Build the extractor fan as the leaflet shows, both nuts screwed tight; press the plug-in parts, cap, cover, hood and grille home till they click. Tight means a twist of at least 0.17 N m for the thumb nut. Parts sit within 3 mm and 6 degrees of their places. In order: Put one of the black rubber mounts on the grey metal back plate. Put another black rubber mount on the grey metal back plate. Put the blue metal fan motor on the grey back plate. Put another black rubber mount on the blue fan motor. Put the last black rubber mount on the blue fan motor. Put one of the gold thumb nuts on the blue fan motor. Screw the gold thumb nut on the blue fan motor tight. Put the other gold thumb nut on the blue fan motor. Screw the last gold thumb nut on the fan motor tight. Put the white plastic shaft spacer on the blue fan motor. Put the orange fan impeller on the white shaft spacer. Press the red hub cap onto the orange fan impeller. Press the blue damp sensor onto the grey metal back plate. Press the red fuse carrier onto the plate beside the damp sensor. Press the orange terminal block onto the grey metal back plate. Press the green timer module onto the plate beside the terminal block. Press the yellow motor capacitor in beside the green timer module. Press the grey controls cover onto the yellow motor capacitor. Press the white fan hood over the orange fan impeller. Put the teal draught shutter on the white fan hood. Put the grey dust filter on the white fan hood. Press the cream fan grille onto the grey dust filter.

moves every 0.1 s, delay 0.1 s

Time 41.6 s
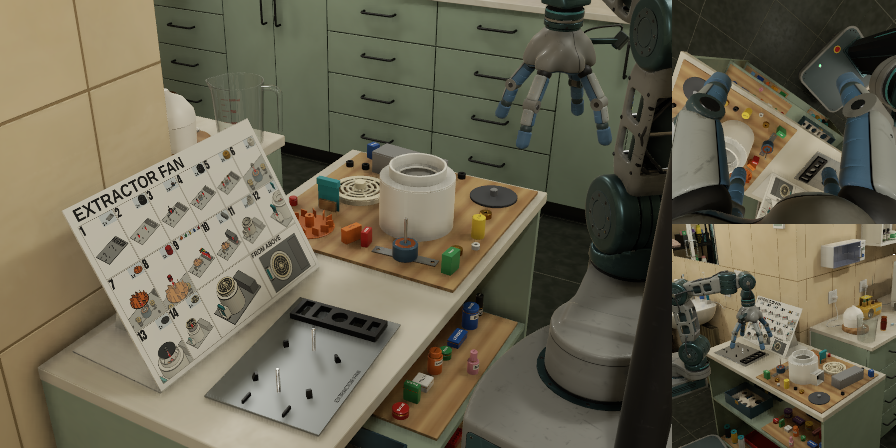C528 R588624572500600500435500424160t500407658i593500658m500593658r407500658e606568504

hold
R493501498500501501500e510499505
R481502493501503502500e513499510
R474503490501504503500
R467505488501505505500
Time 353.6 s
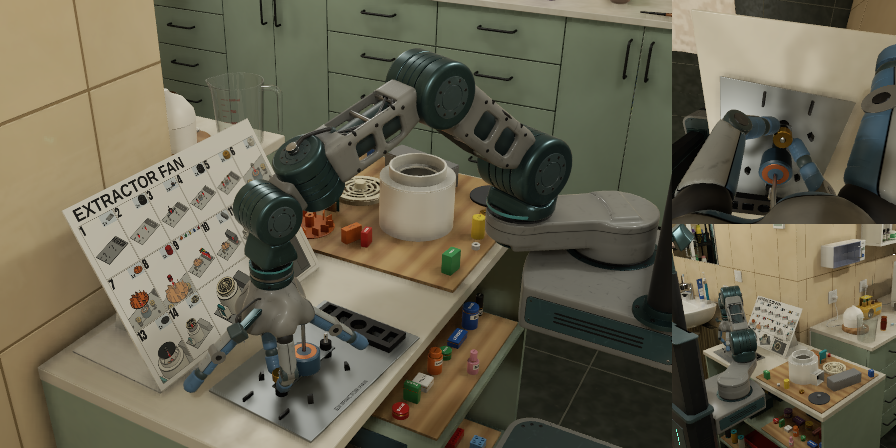C528 R478686488501600500457500590025t500479657i625500637m500523659r373500635e532593525

R500500500500454500500t500494500m500504499r502500502e499506504
R500500500500454499500t500498500m500501499
R500500501500453499500t500501501r502500502
R501500500499453500500
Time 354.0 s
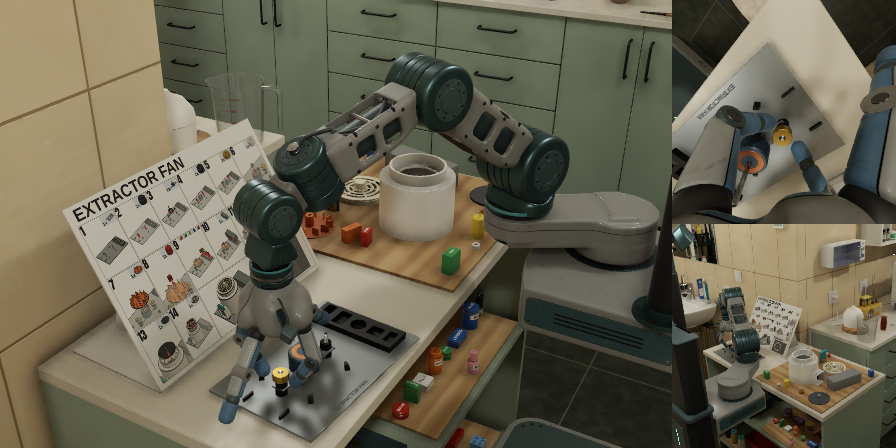C528 R478686488501600501409501541034t500473657i625500637m500527658r374500637e532595527

R501500500499454500500
R500500501500457500500
R500500500500473500500
hold
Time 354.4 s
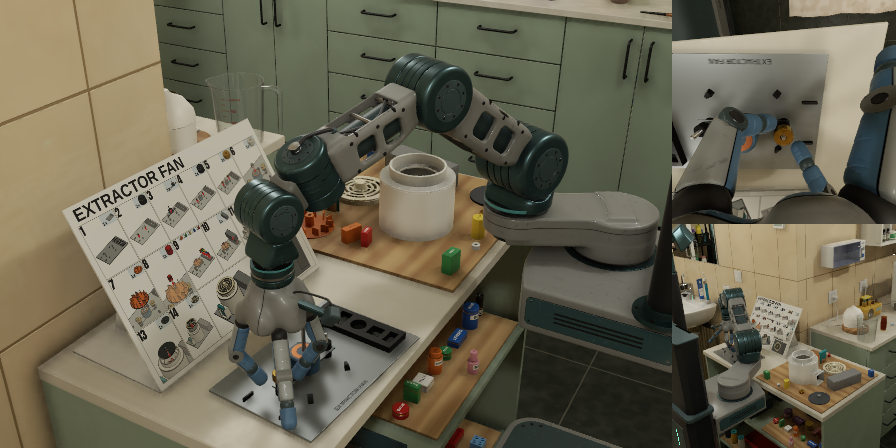C528 R478686488501600500403501478033t500474658i625500637m500527658r375500638e532595528

hold
hold
Rt500508500i501500499m500494501r497500497
R500500500500500500500m500493500
Rt500506500m500492499
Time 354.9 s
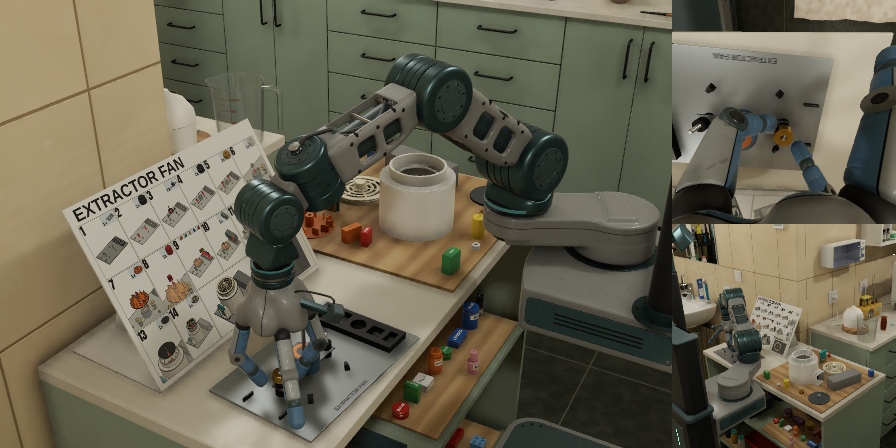C528 R478686488501600500403501475030t500476658i625500637m500525658r375500637e532595528

Rt500506499m500490497
Rt500508497m500489496
Rt500510496
Rt500511495m500490496
Rt500513493
Rt500514492
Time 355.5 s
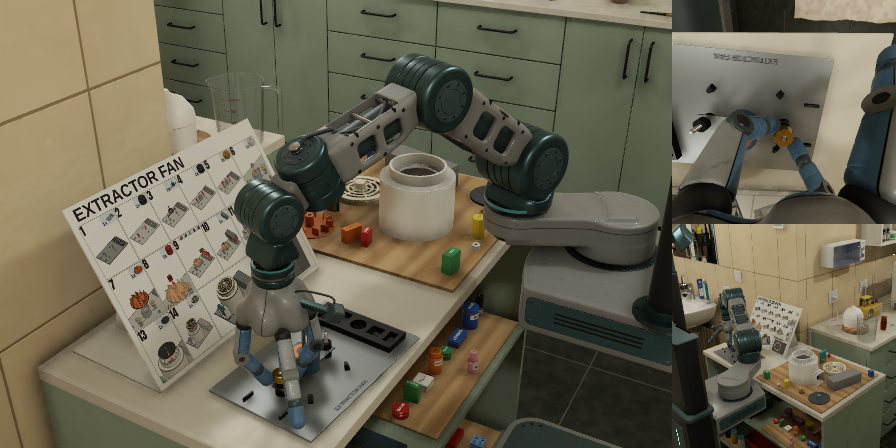C528 R478686488501600500403501475020t500480659i625500637m500519658r373500635e532595528

Rt500515491
hold
hold
R498499500500511500500
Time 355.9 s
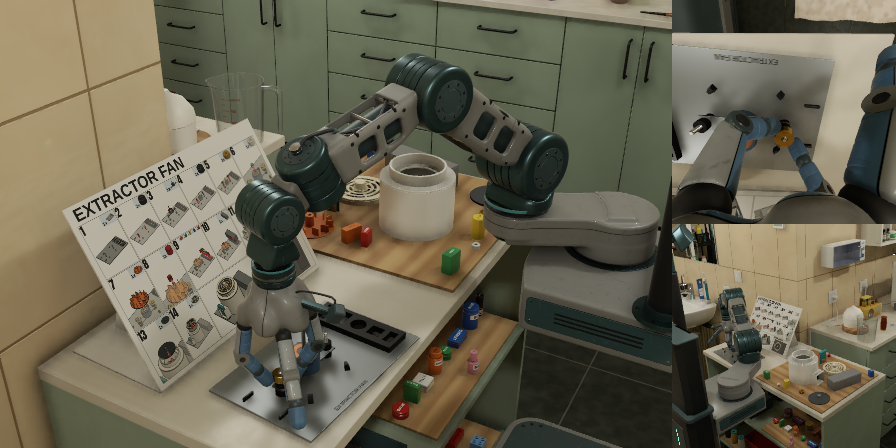C528 R478686488501600500403501475019t500482657i625500637m500520658r373500635e532595528

R498499500500522500500
R498499500500526500500
R498499500500526500500
R498499500500526500500
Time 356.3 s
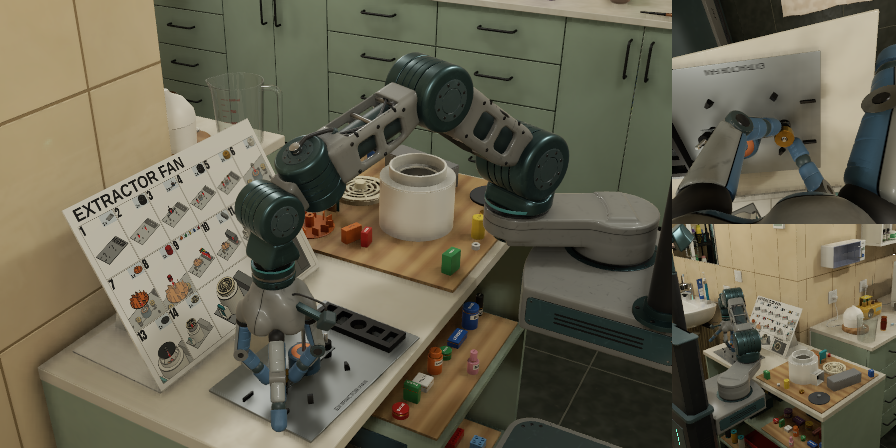C528 R478686488501600500400501500019t500482657i625500637m500520658r373500635e532595528

R498499500500526501500
R498499500500527501500
R498499501500527500500
R498500501500526500500
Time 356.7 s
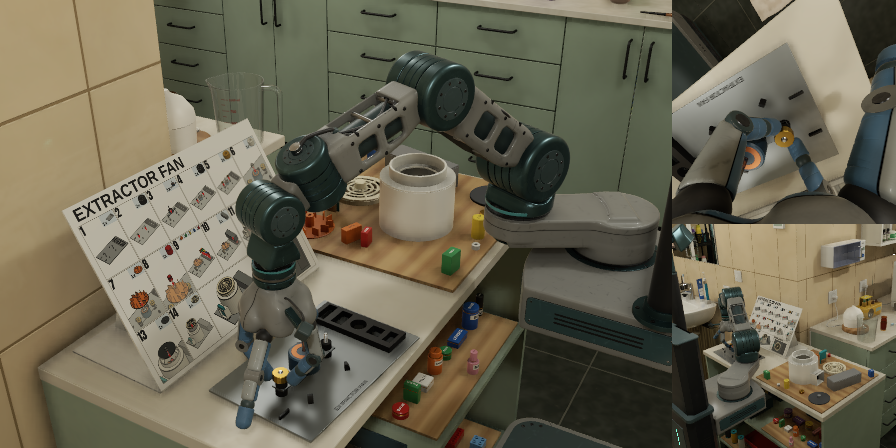C528 R479686488501600500407500537019t500482657i625500637m500520658r373500635e532594527

R498500501500526500500
R498499501500527500500
R498500501500527500500
R498500501500526501500
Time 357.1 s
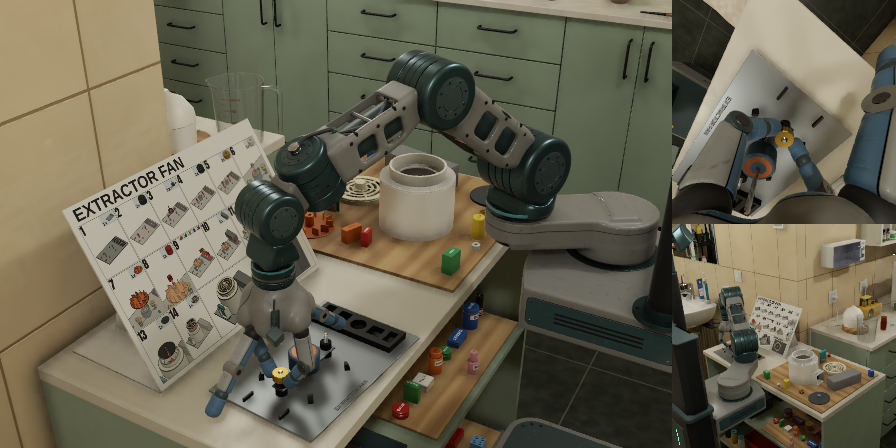C528 R478686488501600501428500570019t500482657i625500637m500520659r373500635e532593526

R498499502500526501500
R498499502500527500500
R498500502500527500500
R499500502500527500500e499501502
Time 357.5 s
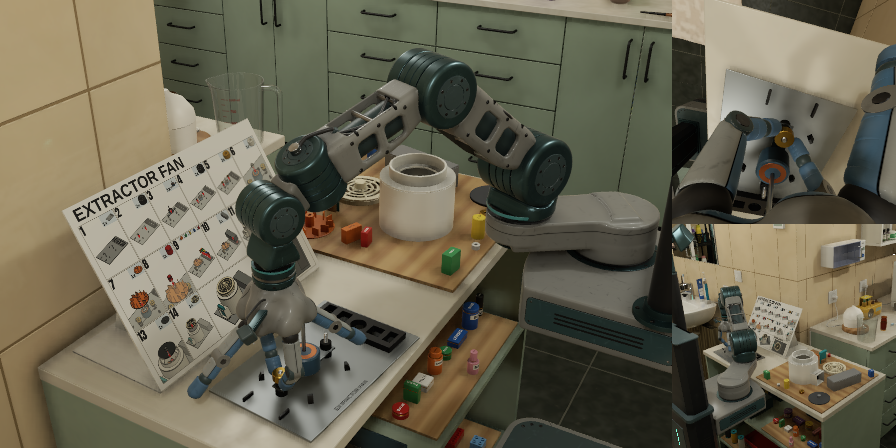C528 R478686487501600501460500591019t500482656i625500637m500520659r373500635e532593525

R499499502500525500500
R499499502500516500500
hold
hold
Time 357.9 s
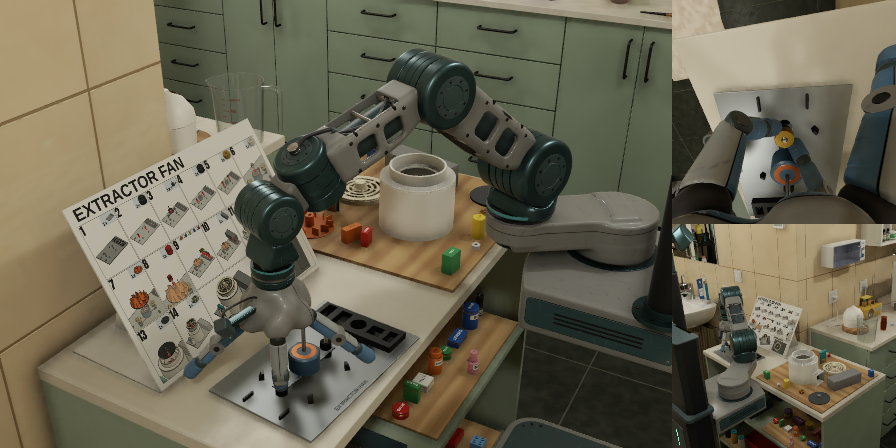C528 R478686487501600501491499600019t500483656i625500637m500521659r373500635e532593525

Rt500500501m500491496
R499500502500497500500m500497499
R499500502500481500500t500499500m500501500
R499500501500464500500t500499498m500504500
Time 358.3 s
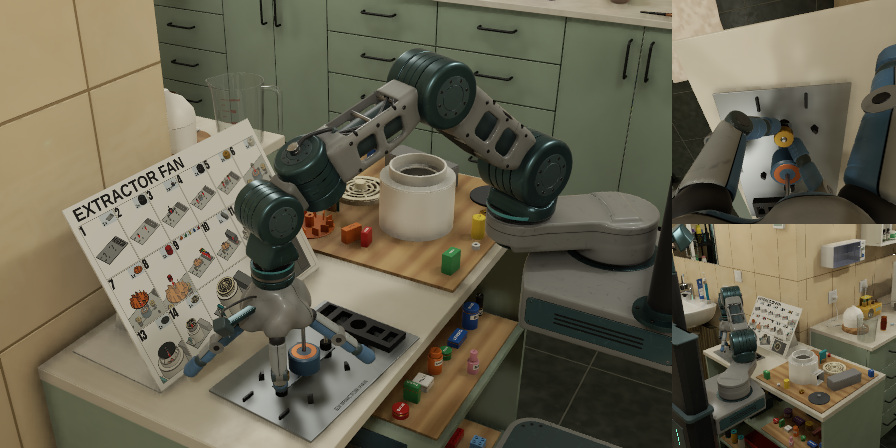C528 R478686488501600501490499600021t500480658i625500637m500520658r373500635e532593526

R500500501500456500500t500497498m500506500
R501500501499454499500t500495499i499500501m500506499r501500501
R501500501499454499500t500494500m500504499r502500502
R500500500500454500500t500497501m500501499
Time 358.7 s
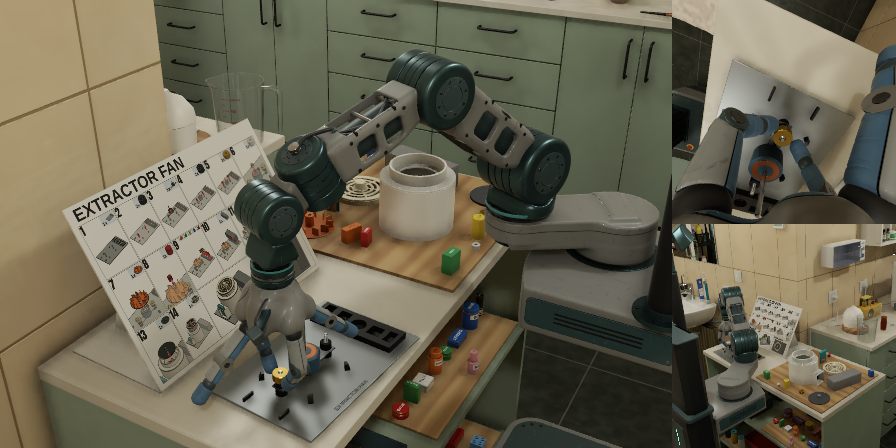C528 R478686488501600500436500576030t500477656i625500637m500525658r373500635e532594527

R500500499500454500500t500500501r502500502
R500500500500454500500
R500500501499454500500
R500499500499457500500r501500501
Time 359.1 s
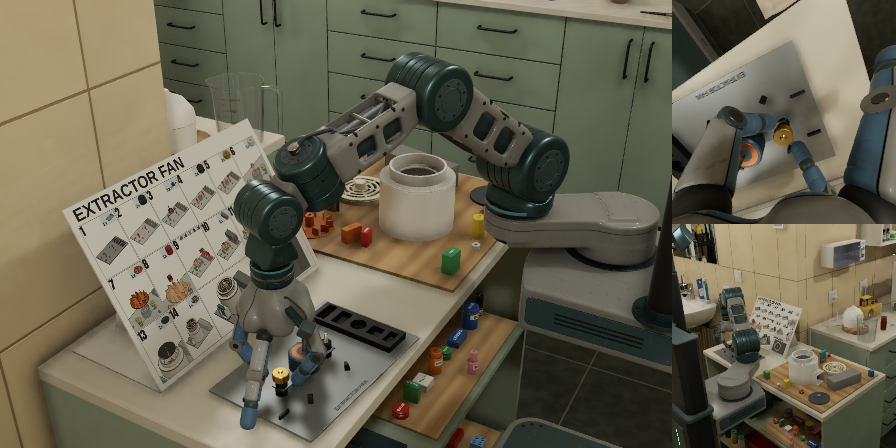C528 R478686488501600501402501518034t500474657i625500637m500526657r375500637e532595528

R500499500500473500500
hold
hold
hold
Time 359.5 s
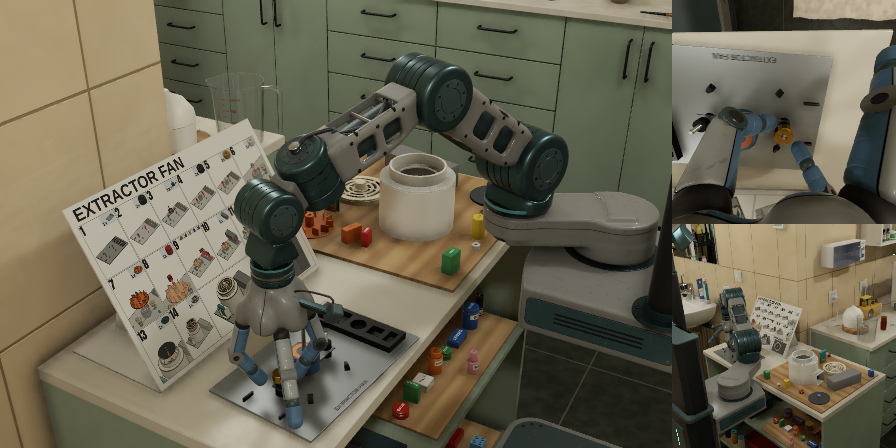C528 R478686488500600500403501476033t500474657i625500637m500526657r376500638e532595528

Rt500508500i501500499m500494501r496500496
Rm500493500
Rm500492499
Rt500506499m500490497r498500498
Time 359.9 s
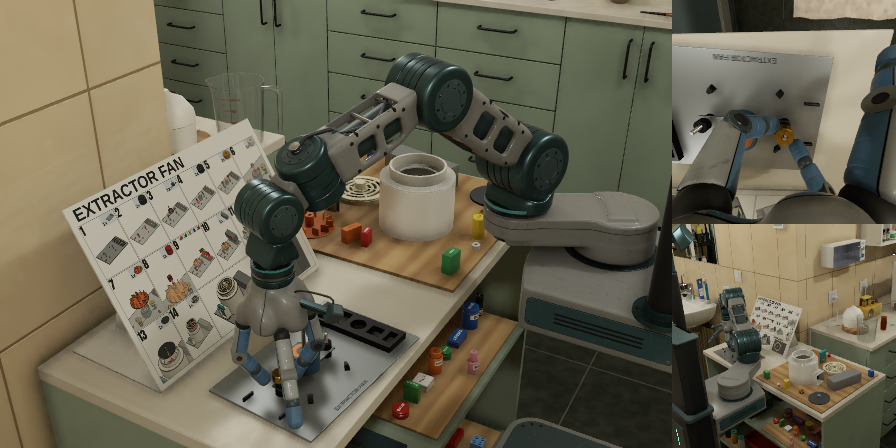C528 R478686488501600501403501477023t500479658i625500637m500521658r373500635e532595528

Rt500508498m500490497
Rt500510497m500490497
Rt500512496r499500499
Rt500513494
Rt500513492
Rt500512492
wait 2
R499500499500511500500
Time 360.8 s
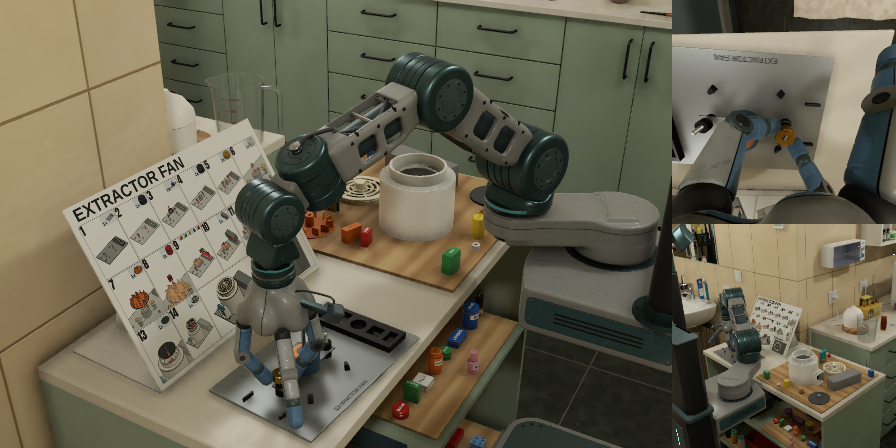C528 R478686488501600501403501477019t500481657i625500637m500520659r371500633e532595528

R499500499500521500500
R499500499500525500500
R499500499500526500500
R499500499500527500500
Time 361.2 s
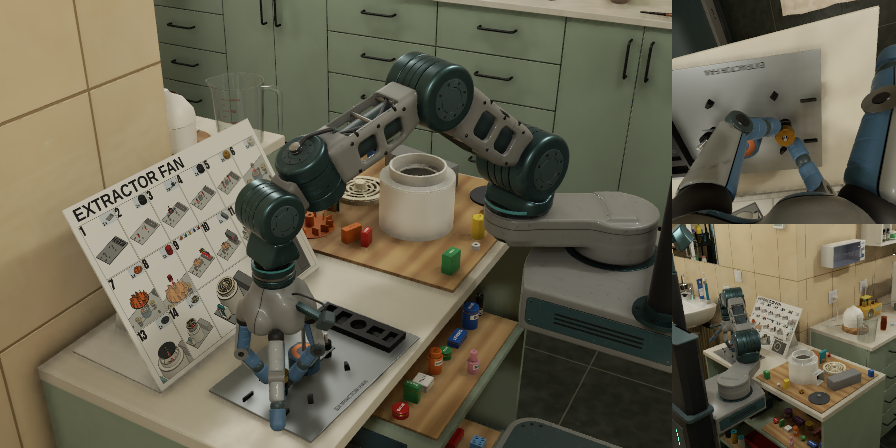C528 R478686488501600501400501501019t500481657i625500637m500520659r371500633e532595528

R499500499500527501500
R499500499500526501500
R499499499500526500500
R499500499500526500500e499502501
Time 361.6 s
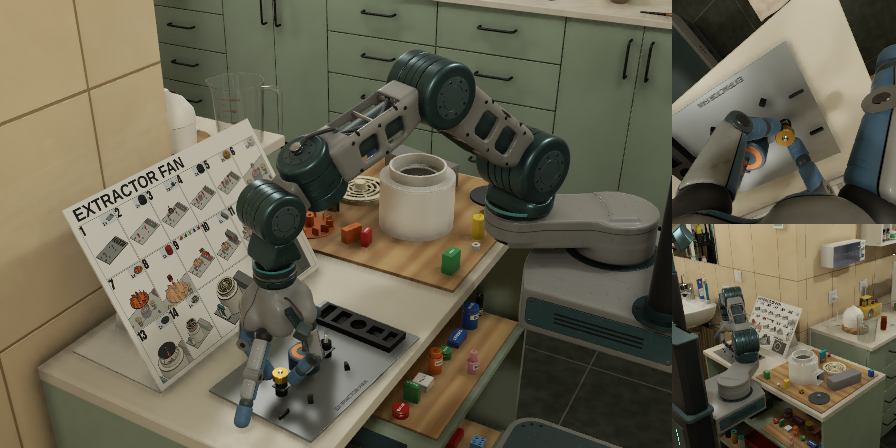C528 R479686488500600501408500539019t500482657i625500637m500520659r371500633e532594527

R499500499500526500500
R499499499499526500500
R499500499500526500500
R499500499500526501500
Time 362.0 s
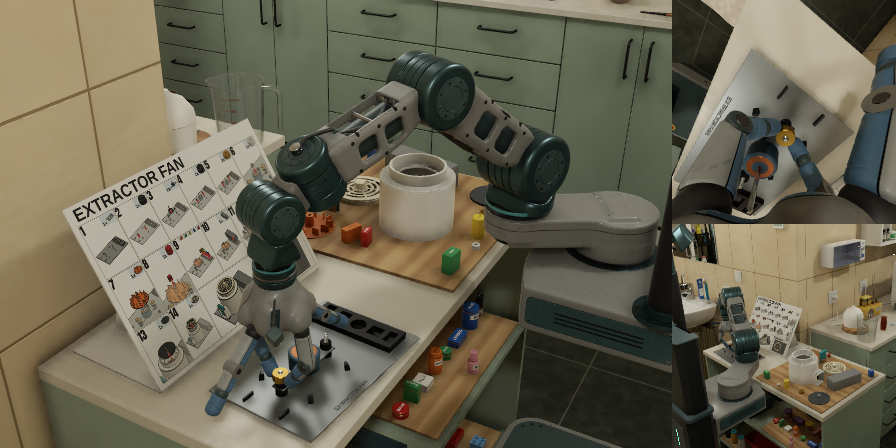C528 R479686488501600501429500571019t500482657i625500637m500520659r371500633e532594527

R499499499500527501500
R499499499500527500500
R499500499499526500500
R499500499499526500500
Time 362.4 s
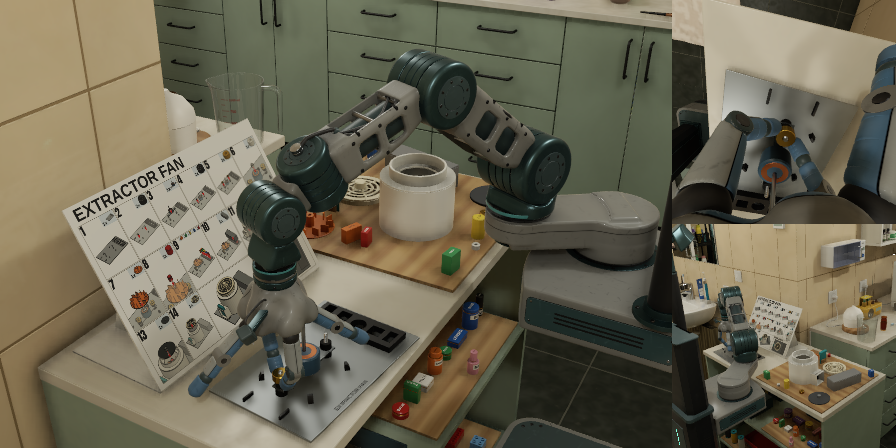C528 R479686488501600501462499592019t500482657i625500637m500521659r371500633e532593526

R499500500500524500500
R499500500500515500500
hold
hold
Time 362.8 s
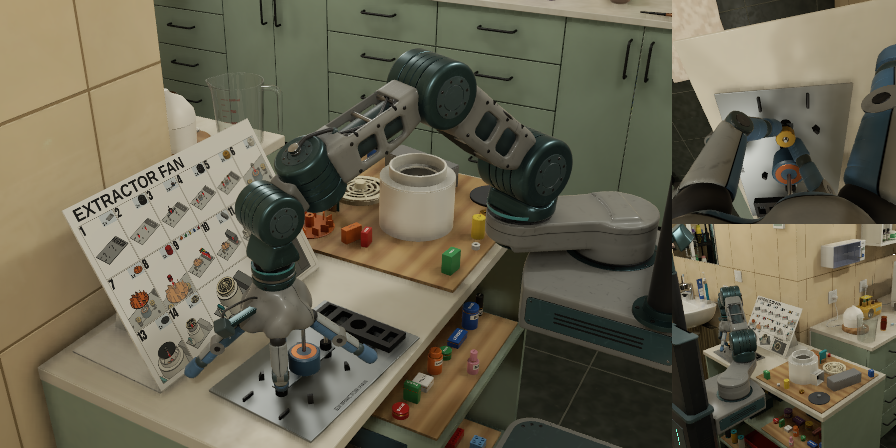C528 R478686487501600501493499600019t500483656i625500637m500521659r371500633e532593525

R500500500500500500500
hold
Rt500500501m500494498
Rt500499500m500499500
R500500500500490500500t500498500m500502500
R500500500499471500500t500497499m500504500
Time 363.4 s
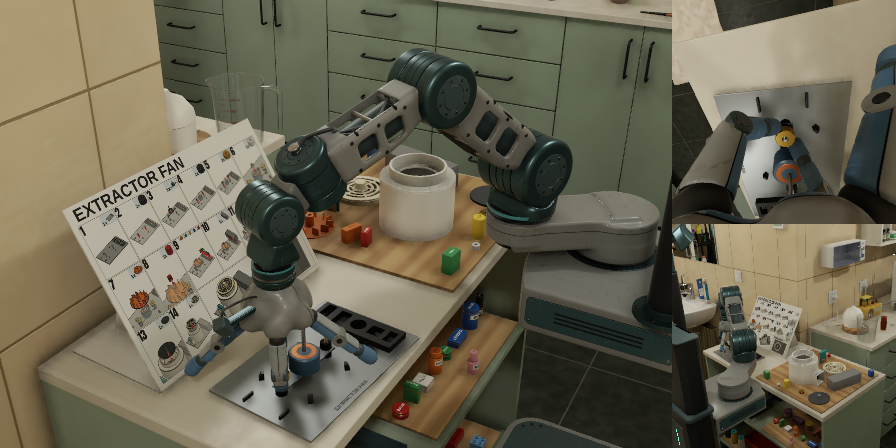C528 R478686487501600501493499600021t500481657i625500637m500521659r371500633e532593525

R500500500499458500500t500493500m500508499r501500501
R500500501500454500500i499500501m500506498r503500503
R500500500500454500500t500497501m500502499r503500503
R500500501500454499500t500499501m500499499r503500503
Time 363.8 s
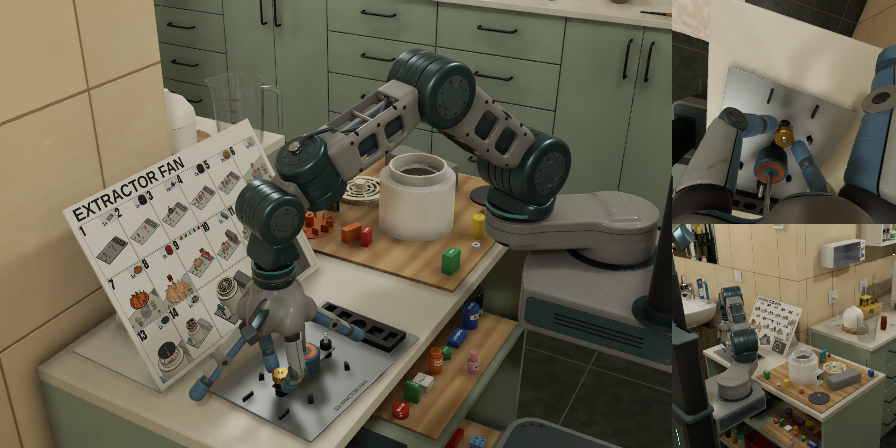C528 R478686487500600501443500582034t500475657i625500637m500528659r372500635e532593526

R500500501500454499500m500498499
R500500500499454500500
R500500500499454500500r501500501
R500500501500454500500m500499500
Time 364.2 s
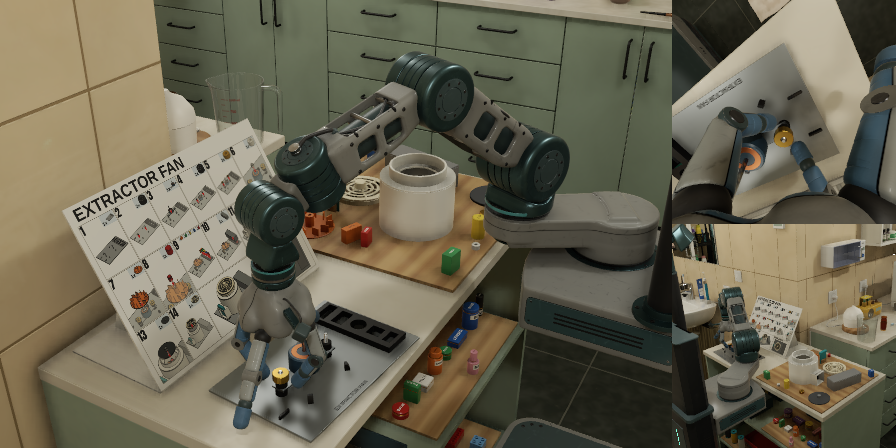C528 R478686487501600500404501527034t500474658i625500637m500527658r375500637e532594527

R500500500500464500500
R500500500500483500500
R500500500500496500500
hold
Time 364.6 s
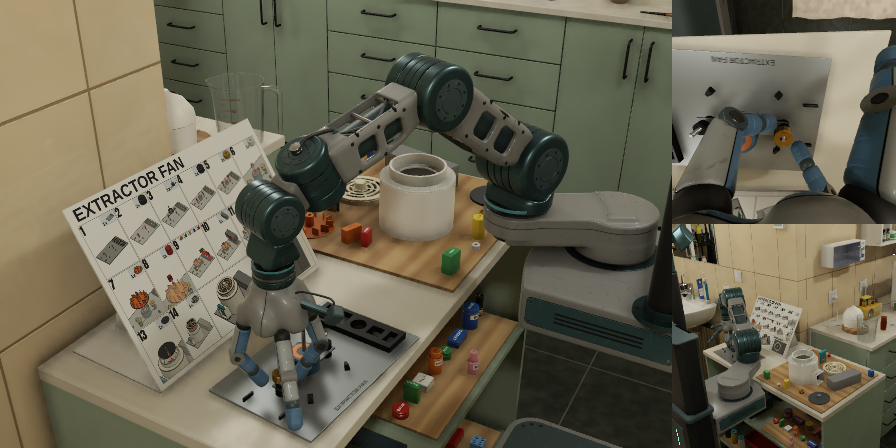C528 R478686488500600500403501477033t500474658i625500637m500526657r376500638e532595528

hold
Rt500508500i501500499m500494501r497500497
Rm500493500
Rm500492499
Rt500505499m500490497r499500499
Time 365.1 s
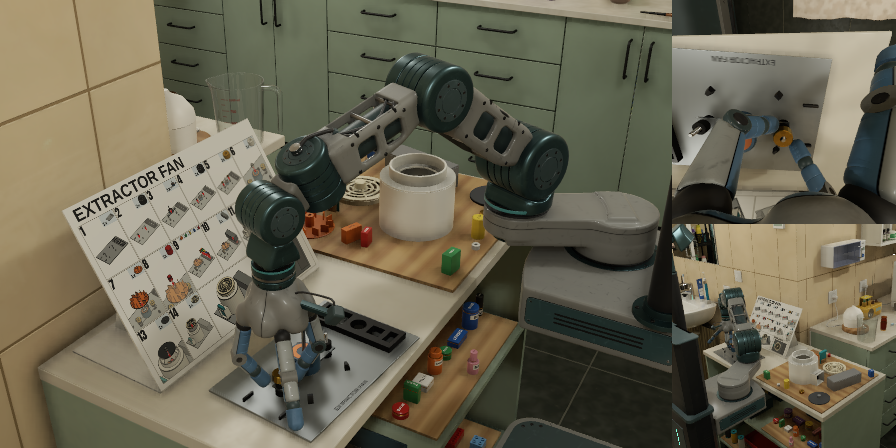C528 R478686488501600501403501477024t500479658i625500637m500522658r374500636e532595528

Rt500506498m500489496
Rt500508497
Rt500510495
Rt500511494
Rt500512494
Rt500512494
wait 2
R499499501500511500500
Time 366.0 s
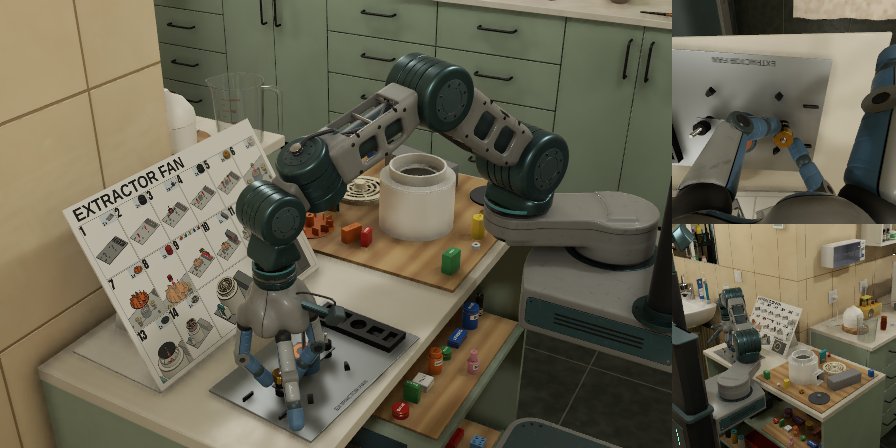C528 R479686488501600501403501477019t500482658i625500637m500520658r373500635e532595528

R499499501500521500500
R499499500500526500500
R499499500500526500500
R499499500500526500500e499502501
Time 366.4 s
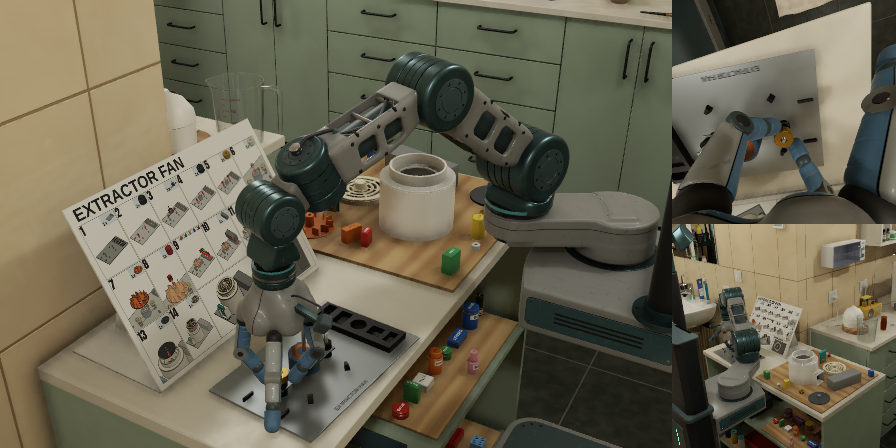C528 R479686488501600500400501507019t500482657i625500637m500520658r373500635e532594527

R498499501500526500500
R498500501500526500500
R498500501500526500500
R498499501500526500500
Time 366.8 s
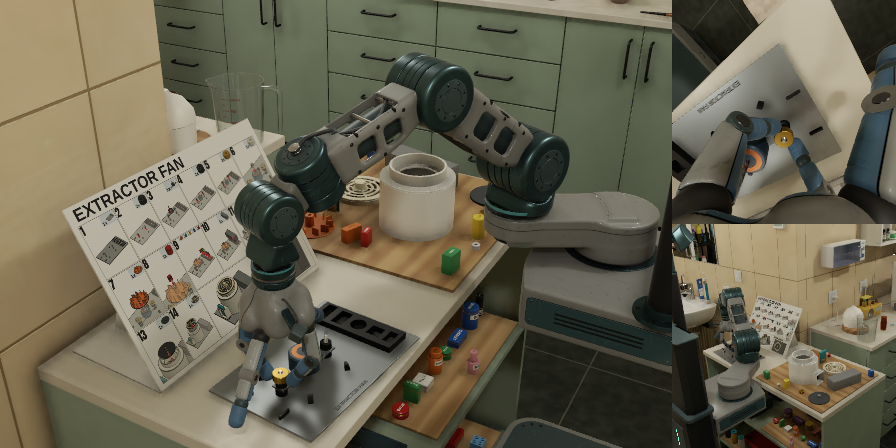C528 R478686487501600501410501544019t500482657i625500637m500520658r373500635e532595527

R498499501500526501500
R498499501500526501500
R498499501500526500500
R498500502500526500500
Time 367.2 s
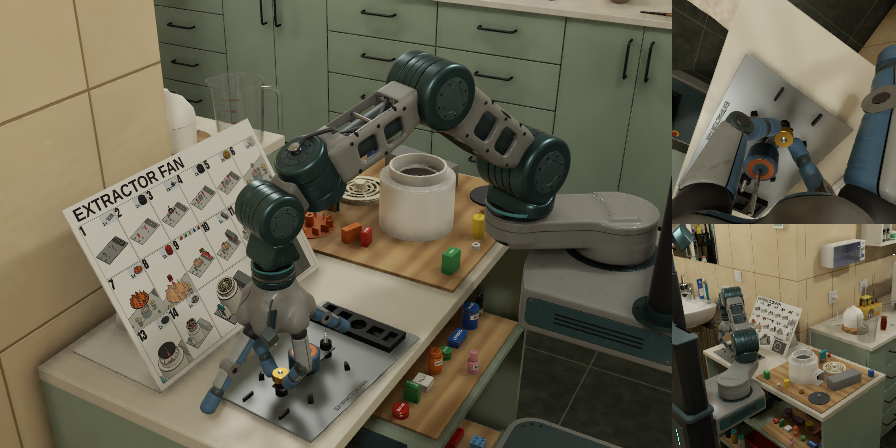C528 R478686487501600500433500575019t500482657i625500637m500520658r373500635e532594527

R498500502500526500500
R498499502500526500500
R499500502501526500500
R501500503501526500500
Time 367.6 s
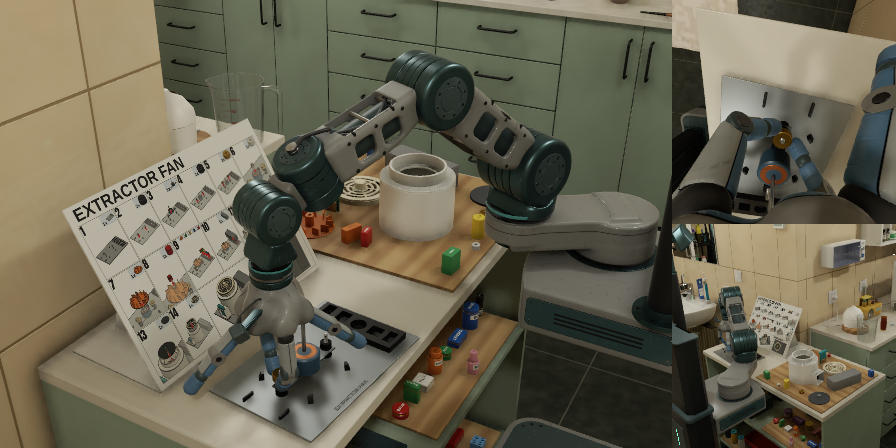C528 R477686487501600500466500594018t500483657i625500637m500520658r373500635e532593526

R501500503501524500500
R501500503500516500500
hold
hold
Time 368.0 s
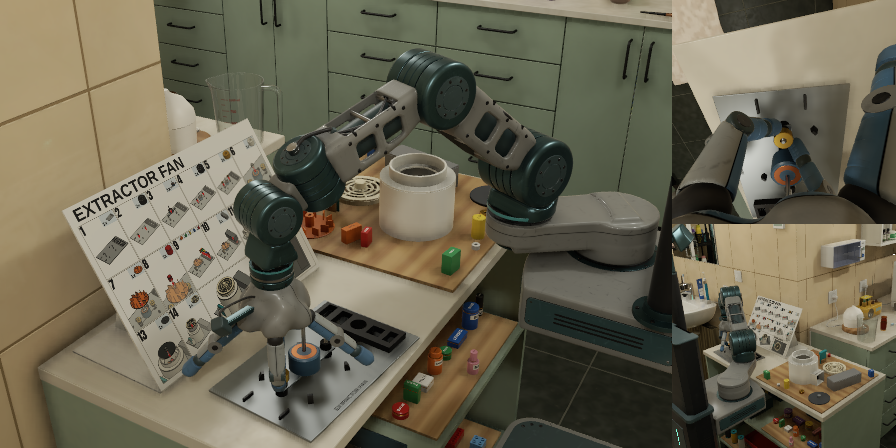C528 R478686487500600500494500600019t500483657i625500637m500521659r373500635e532593525

hold
Rt500499500m500495498
R500500502501497500500t500499500m500499500
R500500502500484500500t500498500m500502500
R501500501500469499500t500498499m500505500
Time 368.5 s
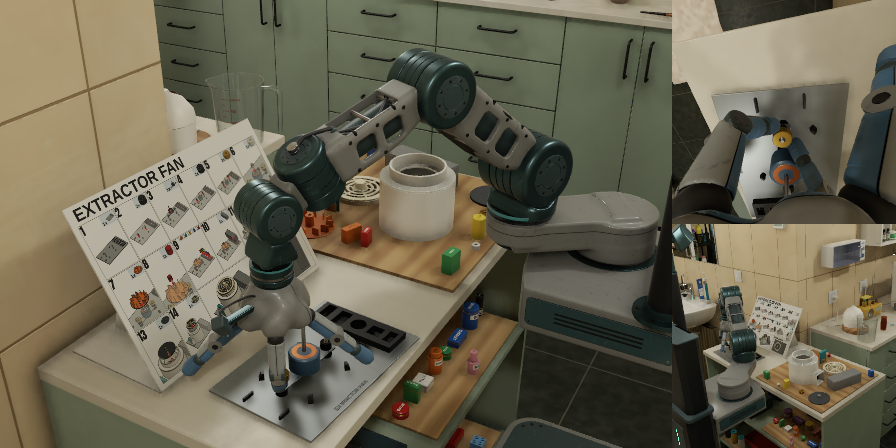C528 R478686488500600501489499599022t500480658i625500637m500520659r373500635e532593525

R501500502500462499500t500494499m500508499r501500501
R501500501500461500500t500494499i499500501m500505499r502500502
R501500501500461500500t500495500m500502499
R501500500500461500500t500499501r502500502
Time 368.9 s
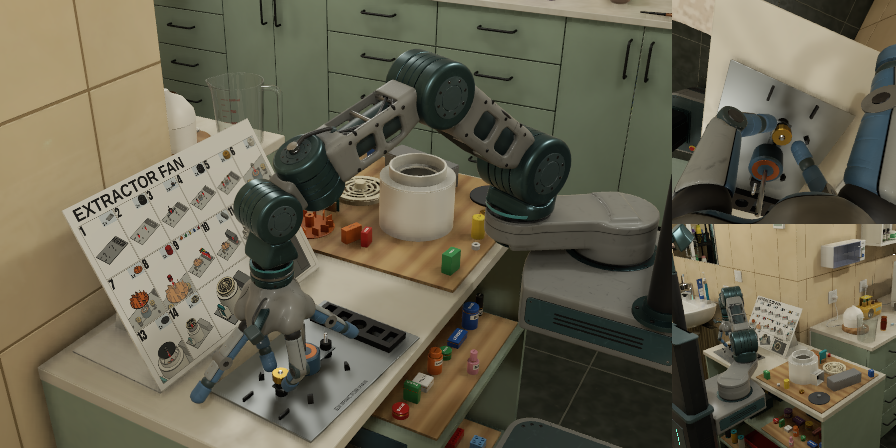C528 R478686488501600501438500579034t500474657i625500637m500527658r374500636e532593526

R501500501499461500500
R501500500499461500500
R500499501500461500500t500501500
R501500500500461499500
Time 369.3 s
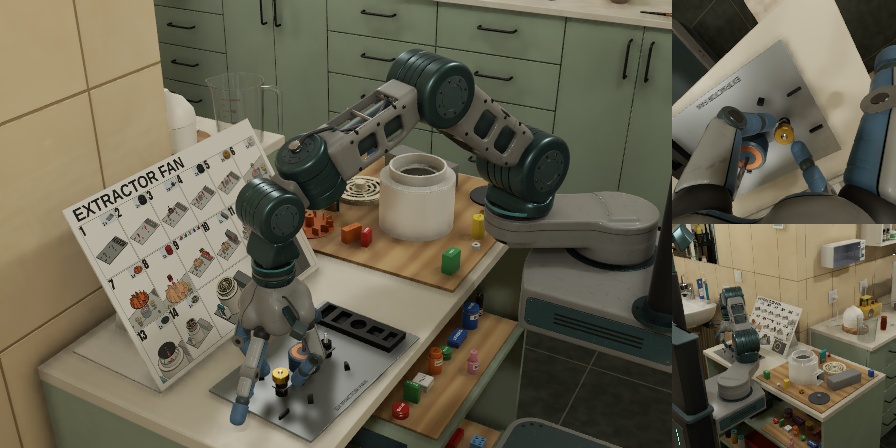C528 R478686489500600500405500531034t500473658i625500637m500526657r375500638e532594528

R501500500500462499500
R500500501500464500500
R500499500500477500500
hold
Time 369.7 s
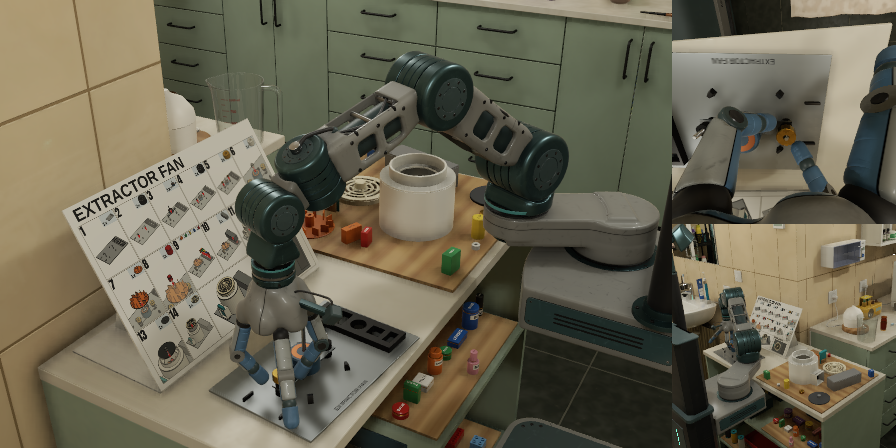C528 R478686489501600501403501478034t500474658i625500637m500526657r375500638e532595528

R500500500
hold
Rt500505500m500495500
hold
Rt500505500m500495500
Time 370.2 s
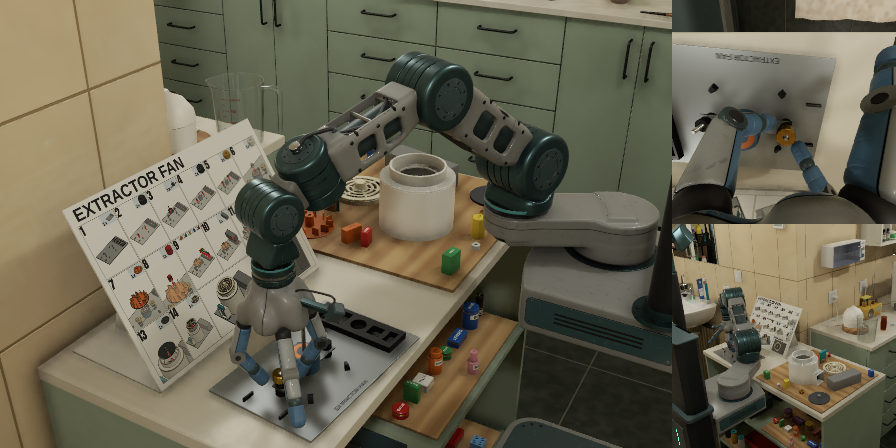C528 R478686489501600501403501475032t500475658i625500637m500526657r375500638e532595528

Rt500505500m500495500
Rt500505500m500495500
Rt500501500m500499500
Rt500508495i497500503m500487493r503500503
Rt500516491i494500506m500475486r506500506
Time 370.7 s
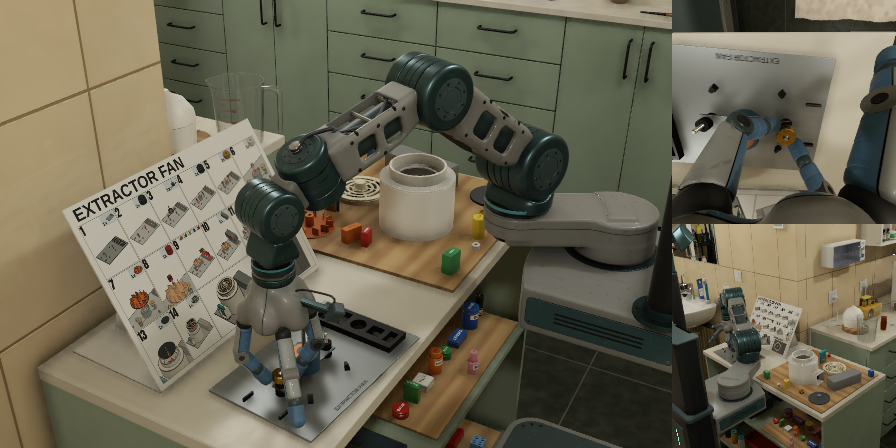C528 R478686489501600501403501475021t500481658i625500637m500521658r375500638e532595528

Rt500521487i493500506m500468479r507500506
Rt500520488i493500506r507500506
Ri493500505r507500505
Ri493500505m500469480r507500505
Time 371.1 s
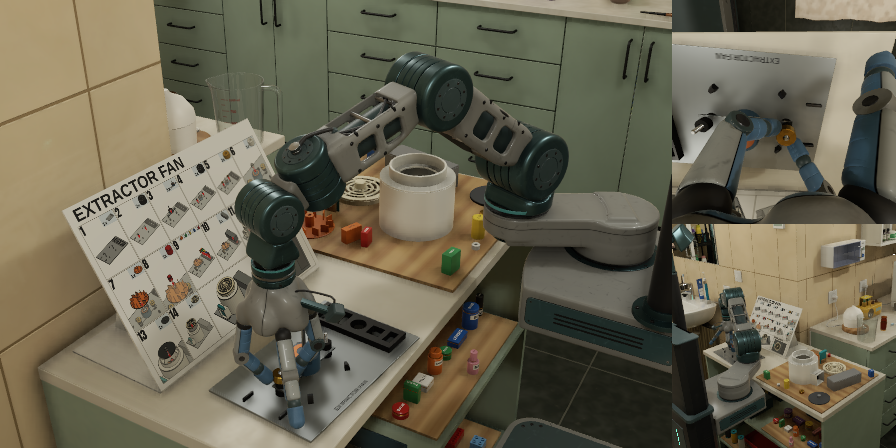C528 R478686489501600501403501476018t500483656i618500644m500519657r382500644e532595528

Ri493500505r507500505
Ri493500505r507500505
Ri493500505r507500505
hold
